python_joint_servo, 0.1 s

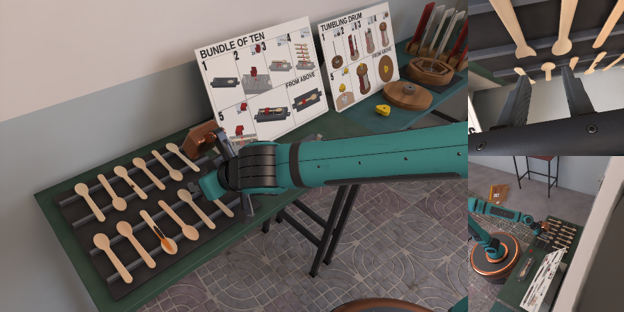R joints -39 -13 130 -44 24 57, 546 313 62, 71 21 -68, -28 96 0, 37. Camera 42 538 618, 64 -39 -65, -49 -87 4
arm.servo_j([-0.684, -0.225, 2.264, -0.773, 0.425, 1.000])
arm.gripper.move(0.037)

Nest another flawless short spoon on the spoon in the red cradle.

arm.servo_j([-0.766, -0.190, 2.257, -1.013, 0.511, 1.340])
